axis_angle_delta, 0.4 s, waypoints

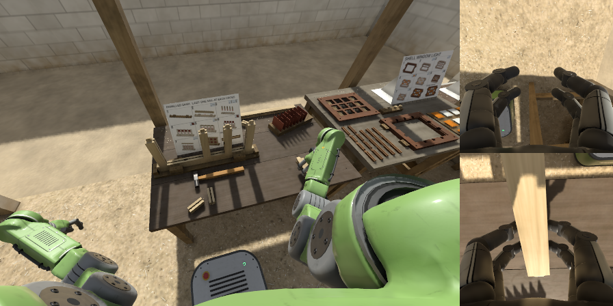R 433 -520 804, 0 0 -100, 1 100 0, 32, tips 18 -28 146, 18 19 145, -18 22 146, -18 -26 146. L 402 606 757, 9 12 -99, 100 0 9, 50, tips 18 33 147, 18 -33 146, -18 -33 146, -18 33 147. Base. Head -14 53. Camera 105 -18 1539, 59 -15 -80, -24 -97 0

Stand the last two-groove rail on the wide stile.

right position: -1.9 8.2 1.8; rotation: -0.63 0.20 0.75 22.6; gripper: 1.7; thumb: 0.0 3.2 -1.4; index: 0.0 -4.2 -2.6; middle: 0.0 -4.4 -2.6; ring: 0.0 4.4 -2.4
left position: 0.0 0.0 0.0; rotation: 0.93 -0.37 -0.04 0.1; thumb: 0.0 0.0 0.0; index: 0.0 0.0 0.0; middle: 0.0 0.0 0.0; ring: 0.0 0.0 0.0
